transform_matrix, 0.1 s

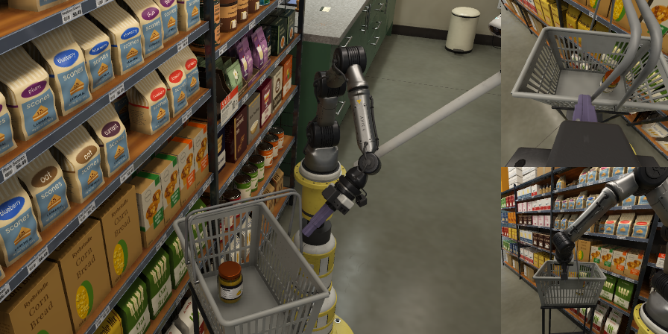R 432 70 959, 48 -52 -71, -74 -68 0, 0. Camera 1613 337 1899, -80 -29 -53, -35 94 1
matrix: 0.477 -0.737 0.479 0.432 -0.522 -0.676 -0.520 0.070 0.707 -0.002 -0.707 0.959; gripper: 0.000

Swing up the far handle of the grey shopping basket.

matrix: 0.477 -0.739 0.476 0.430 -0.523 -0.673 -0.523 0.067 0.707 0.001 -0.707 0.958
